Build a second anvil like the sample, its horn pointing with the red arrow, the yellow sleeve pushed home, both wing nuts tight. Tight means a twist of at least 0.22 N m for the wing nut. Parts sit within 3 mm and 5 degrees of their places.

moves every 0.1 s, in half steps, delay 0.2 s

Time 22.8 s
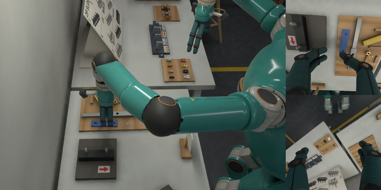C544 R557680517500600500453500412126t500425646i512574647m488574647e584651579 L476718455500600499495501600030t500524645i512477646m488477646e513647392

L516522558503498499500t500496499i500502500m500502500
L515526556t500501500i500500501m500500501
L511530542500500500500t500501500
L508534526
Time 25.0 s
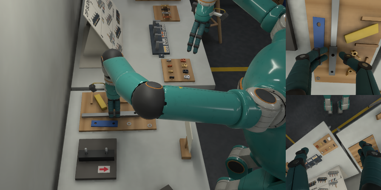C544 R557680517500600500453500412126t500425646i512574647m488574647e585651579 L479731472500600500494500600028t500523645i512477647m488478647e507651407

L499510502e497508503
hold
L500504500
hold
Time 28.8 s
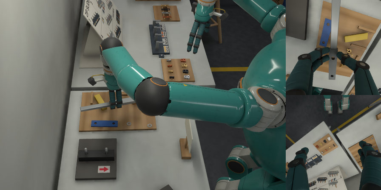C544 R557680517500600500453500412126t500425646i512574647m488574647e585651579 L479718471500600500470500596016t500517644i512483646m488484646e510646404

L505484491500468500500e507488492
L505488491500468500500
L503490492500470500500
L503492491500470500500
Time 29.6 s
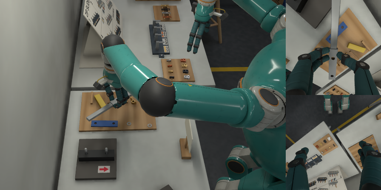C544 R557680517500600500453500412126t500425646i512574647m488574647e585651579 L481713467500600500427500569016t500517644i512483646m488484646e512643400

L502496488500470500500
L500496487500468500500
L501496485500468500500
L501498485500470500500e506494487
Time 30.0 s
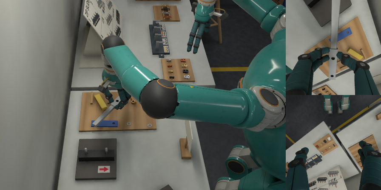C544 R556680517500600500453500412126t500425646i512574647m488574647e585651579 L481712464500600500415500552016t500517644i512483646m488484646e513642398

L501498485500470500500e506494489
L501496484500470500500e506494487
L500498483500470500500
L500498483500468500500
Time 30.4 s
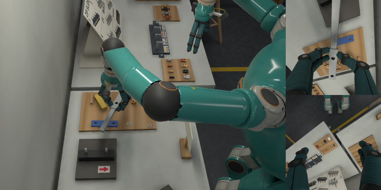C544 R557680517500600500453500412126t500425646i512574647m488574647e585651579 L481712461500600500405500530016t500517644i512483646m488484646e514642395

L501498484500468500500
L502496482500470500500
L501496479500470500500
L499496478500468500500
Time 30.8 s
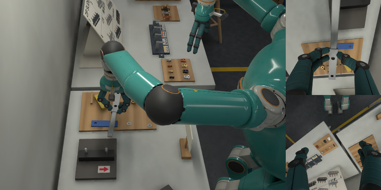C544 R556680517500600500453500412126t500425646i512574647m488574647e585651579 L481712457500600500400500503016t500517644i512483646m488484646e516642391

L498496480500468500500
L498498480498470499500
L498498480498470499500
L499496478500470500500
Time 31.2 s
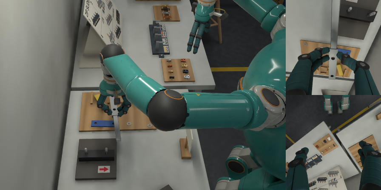C544 R557680517500600500453500412126t500425646i512574647m488574647e585651579 L481712453500600501402500482016t500517644i512483646m488484646e517642388

L499496478500470500500
L499498478500468500500e509498486
L498498480500468500500e511494487
L498496480500470500500
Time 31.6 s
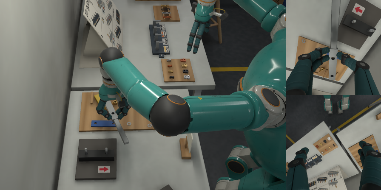C544 R557680517500600500453500412126t500425646i512574647m488574647e585651579 L481712448500600500410500457016t500517644i512483646m488484646e519642384

L499496478500470500500
L500498477500468500500
L499498478500468500500
L498498480500470500500
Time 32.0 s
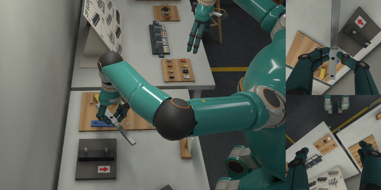C544 R557680517500600500453500412126t500425646i512574647m488574647e585651579 L480712443500600501423501436016t500517644i512483646m488484646e521643380

L498498480500470500500i500517494m500519492
L498498480498470499500
L499498478498470499500
L499498478500468500500
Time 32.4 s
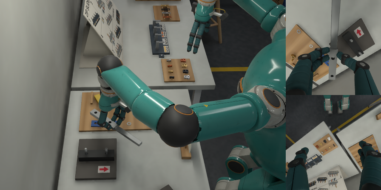C544 R557680517500600500453500412126t500425646i512574647m488574647e585651579 L480712438500600501440501420016t500517644i512483646m488484646e523644377

L500500481500468500500
L500500481500470500500
L501502479500470500500
L499504478500468500500
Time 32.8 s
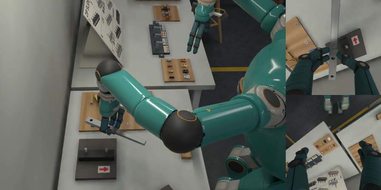C544 R557680517500600500453500412126t500425646i512574647m488574647e585651579 L480712434500600500461500408016t500517644i512483646m488484646e524645374

L499506478500468500500
L498508476500470500500
L498510476500470500500
L495514477499474502500
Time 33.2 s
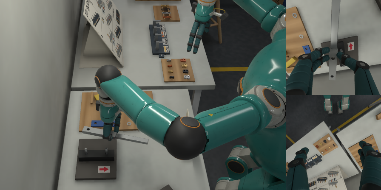C544 R557680517500600500453500412126t500425646i512574647m488574647e585651579 L480713430500600500482500402016t500517644i512483646m488484646e526646371

L494518479499480502500
L496516486500488500500
L499512491500494500500
L499506496
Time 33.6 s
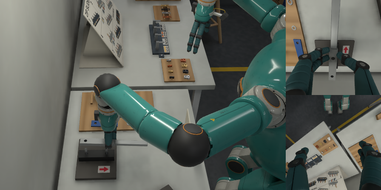C544 R557680517500600500453500412126t500425646i512574647m488574647e585651579 L479717424500600500502500400016t500517644i512483646m488484646e528649368

hold
hold
hold
hold
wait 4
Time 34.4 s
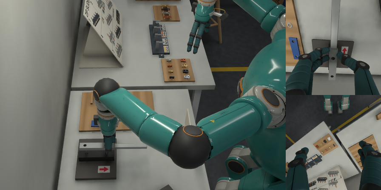C544 R557680517500600500453500412126t500425646i512574647m488574647e585651579 L478719423500600500504500400016t500517644i512483646m488484646e528649368

L501500503
L501502503
L501502503
L501500503
L501500503
hold
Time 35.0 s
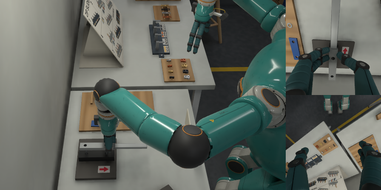C544 R556680517500600500453500412126t500425646i512574647m488574647e585651579 L479719424499600500504500400016t500517644i512483646m488484646e528649368

L500500500
hold
hold
hold
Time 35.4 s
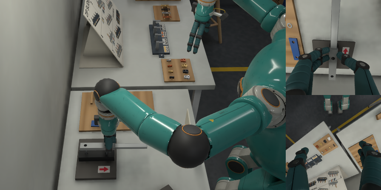C544 R557680517500600500453500412126t500425646i512574647m488574647e585651579 L479720424500600500504500400016t500517644i512483646m488484646e527649368

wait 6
L502500501
L502502501
L500504500
L500506500
L499506502
L502504501
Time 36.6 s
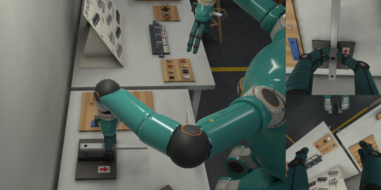C544 R557680517500600500453500412126t500425646i512574647m488574647e585651579 L479721424500600500504500400016t500517644i512483646m488484646e527649368

L502504501
L500506500
L500506500
L500504500t500480491
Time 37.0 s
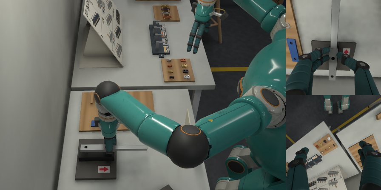C544 R556680517500600500453500412126t500425646i512574647m488574647e585651579 L479722424499600500504500400016t500517644i512483646m488484646e527649368

L500504500
L500506500
L500506500
L500506500
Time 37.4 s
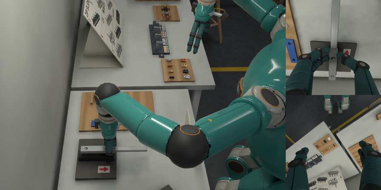C544 R557680517500600500453500412126t500425646i512574647m488574647e585651579 L479724424500600500504500400016t500517645i512483646m488484646e527650369

L502506501
L502504501
L500502500
L500502500
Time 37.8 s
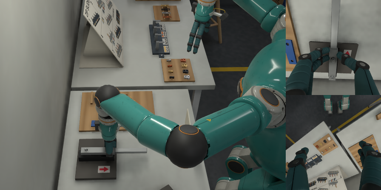C544 R556680517500600500453500412126t500425646i512574647m488574647e585651579 L479726424499600500504500400016t500517645i512484646m488484646e526650369

L502502501
hold
hold
hold
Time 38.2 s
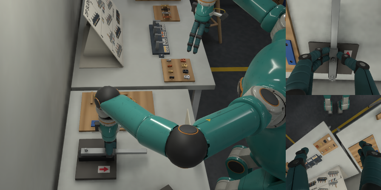C544 R557680517500600500453500412126t500425646i512574647m488574647e585651579 L479727424499600500504500400016t500517645i512484646m488484646e526650369

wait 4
L500500500t500489496i500510497m500511496
Lt500499500i500501500m500501500
Lt500501500i500499500m500499500
Lt500502500i500497500m500497500
Lt500503500i500496500m500496500
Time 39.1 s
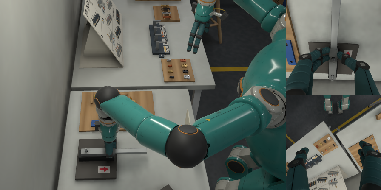C544 R557680517500600500453500412126t500425646i512574647m488574647e585651579 L479727424500600500504500400019t500519645i512483647m488483647e526650369

Lt500505500i500494500m500495500
hold
Lm500497500
hold
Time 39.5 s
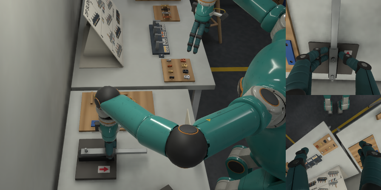C544 R557680517500600500453500412126t500425646i512574647m488574647e585651579 L479727424500600500504500400027t500523645i512478647m488479647e526650369

hold
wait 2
L500492500t500502500i500499500m500498500
L500480500t500504500i500496500m500496500
L499466502t500505500i500495500m500495500
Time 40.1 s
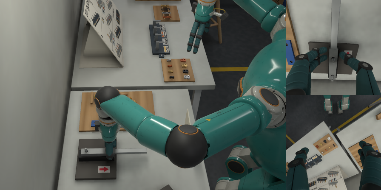C544 R557680517500600500453500412126t500425646i512574647m488574647e585651579 L479727424500600500504500400031t500525645i512476647m488476647e526650369

L499460504
L497462514t500506500i500494500m500494500
L495468526t500504500i500496500m500496500
L494478530t500505500i500495500m500495500
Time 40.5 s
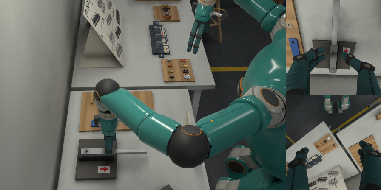C544 R557680517500600500453500412126t500425646i512574647m488574647e585651579 L478718425499600500504501400043t500530645i512470647m488471647e527649369

L495486526m500496500
L499492521t500503500i500497500
L499494515t500502500m500498500
hold
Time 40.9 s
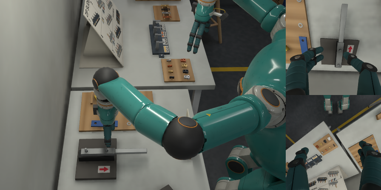C544 R557680517500600500453500412126t500425646i512574647m488574647e585651579 L478715431500600500504500400052t500535645i512466647m488466647e524647373

hold
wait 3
L500502500
hold
hold
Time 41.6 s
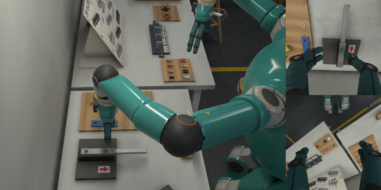C544 R557680517500600500453500412126t500425646i512574647m488574647e585651579 L477714432499600500504500400054t500536645i512465647m488465647e524647374

hold
Lt500502501i500497501m500497501
Lt500512503i500488502m500488502
Lt500522503i500480502m500477502
Lt500531500i500469500m500468500
Lt500525498i500472498m500477499
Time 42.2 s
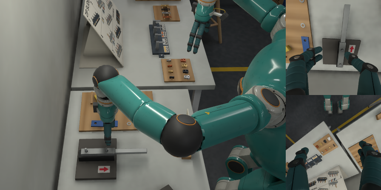C544 R557680517500600500453500412126t500425646i512574647m488574647e585651579 L477714432500600500504500400062t500540647i512461648m488461648e524647374

Li500482497m500484497
Lt500509498
Lt500506498
Lt500503499
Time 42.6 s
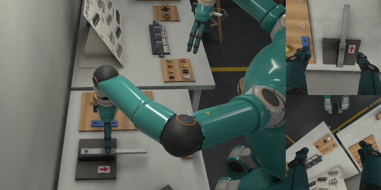C544 R557680517500600500453500412126t500425646i512574647m488574647e585651579 L477714432500600500504500400124t500571647i512428648m488430648e524647374

L499500502t500497501i500501501m500502501
L500502506t500492503i500505502m500505502
L498506512t500495500i500505500m500504500
L497508516500502500500
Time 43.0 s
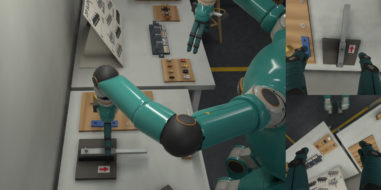C544 R557680517500600500453500412126t500425646i512574647m488574647e585651579 L477714432499600500504500400126t500574646i512427647m488428647e523647374

L495508520t500499498m500502498
L495508521t500498499i500503499m500503499e491488520
L495508520t500497500m500504500e491490520
L495508520t500496500i500504500m500505500
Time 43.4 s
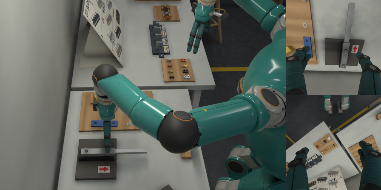C544 R557680517500600500453500412126t500425646i512574647m488574647e585651579 L477716435500600500503500400120t500570646i512432647m488432647e522646377

L496510518i500504500m500505500
L495510520t500497500i500504500m500505500
L495508520500502500500t500491500i500504500m500505500
L497508520i500504500m500505500
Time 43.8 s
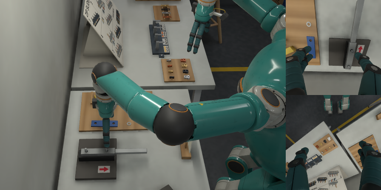C544 R557680517500600500453500412126t500425646i512574647m488574647e585651579 L476718440500600500503500400111t500565646i512436647m488438647e520645381

L497508520t500491500i500510500m500505500
L495510520i500504500m500505500
L494510519t500494500i500509500m500505500
L495508521t500495500i500504500m500505500
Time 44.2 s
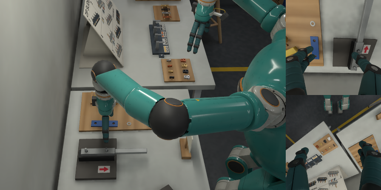C544 R557680517500600500453500412126t500425646i512574647m488574647e585651579 L475720445500600500502500400093t500555646i512445647m488444647e517645386

L495508521t500494500i500504500m500505500
L497508520t500495500i500505500m500505500
L498508518500502500500t500493496i500510496m500505500
L496510518i500505500m500505500
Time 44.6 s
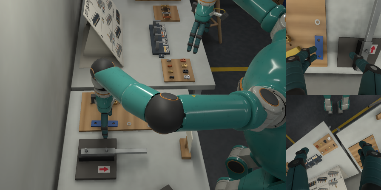C544 R557680517500600500453500412126t500425646i512574647m488574647e585651579 L474722449500600500502500400083t500549646i512449647m488450647e515645389

L495510520t500494492i500506495m500508495
L495508521t500495494i500505493m500505496
L495506520t500495493m500505493
L496506518i500504493m500504493
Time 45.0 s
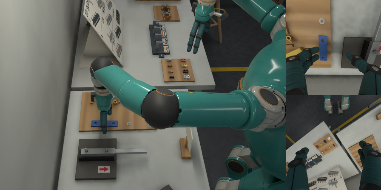C544 R557680517500600500453500412126t500425646i512574647m488574647e585651579 L473724454500600500501500400064t500540640i512459643m488459644e513645395

L495506520i500505493m500505493
L494508519t500499498i500505493m500504493
L496508518500502500500t500493495i500505496m500504494
L497508516i500504498m500504496
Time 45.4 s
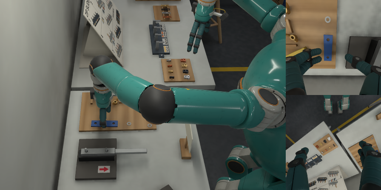C544 R557680517500600500453500412126t500425646i512574647m488574647e585651579 L472725457500600500501500400054t500536634i512465635m488464637e511646398

L498506512t500496497i500504499m500505498
L497506508t500501500
L498502506t500501500i500502500m500504500
Lt500497500i500501500m500501500
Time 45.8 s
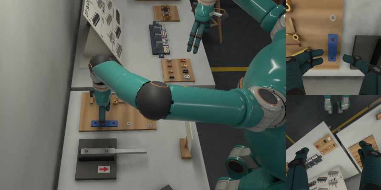C544 R557680517500600500453500412126t500425646i512574647m488574647e585651579 L471727461500600500500500400042t500530629i512471630m488470631e510647402

L500500500t500497500i500501500m500501500
hold
hold
hold
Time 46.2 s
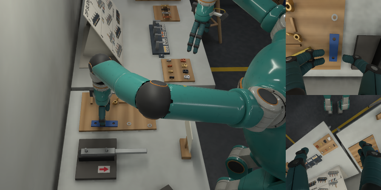C544 R557680517500600500453500412126t500425646i512574647m488574647e585651579 L471727461500600500500500400038t500528629i512473630m488473631e510647402

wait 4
L500502500
L500506500
L502510501
L502514501
L500514500
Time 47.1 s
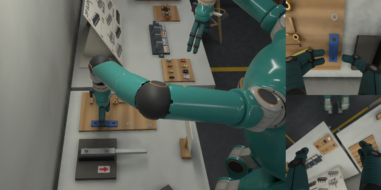C544 R557680517500600500453500412126t500425646i512574647m488574647e585651579 L471728461500600500500500400038t500528629i512473630m488473631e510647402

L500514500
L500516500
L500516500
L500514500
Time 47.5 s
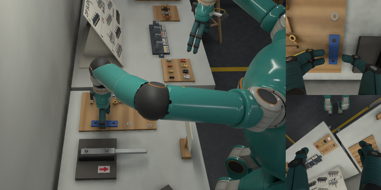C544 R557680517500600500453500412126t500425646i512574647m488574647e585651579 L471732461500600500500500400038t500528629i512473630m488473631e509649402

L500514500
L500514500
L500514500
L500512500
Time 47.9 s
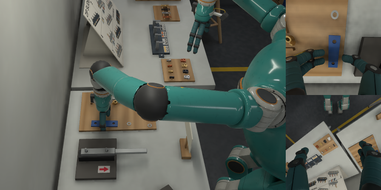C544 R557680517500600500453500412126t500425646i512574647m488574647e585651579 L471735461500600500500500400038t500528629i512473630m488473631e509650403

L500510500
L500508500
hold
L500502500
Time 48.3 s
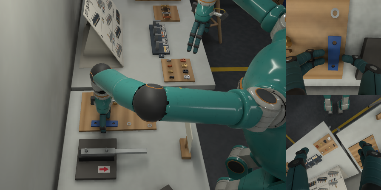C544 R557680517500600500453500412126t500425646i512574647m488574647e585651579 L471738462500600500500500400038t500528629i512473630m488473631e508651403

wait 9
L500502500
hold
L500502500
hold
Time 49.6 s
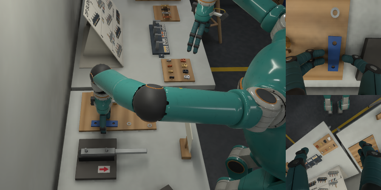C544 R557680517500600500453500412126t500425646i512574647m488574647e585651579 L471738462500600500500500400038t500528629i512473630m488473631e508651403

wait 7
L500502500
hold
hold
L501502498
L501504498e501494503
hold
Li500500501
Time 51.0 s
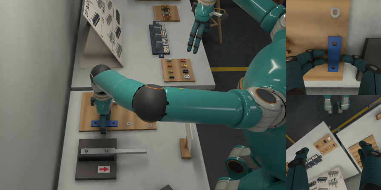C544 R557680517500600500453500412126t500425646i512574647m488574647e585651579 L471738462500600500500500400038t500528629i512473630m488473630e508651403

hold
Lm500501501
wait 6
Lt500497500i500503500m500504500
Lt500495500i500505500m500505500
Lm500505500
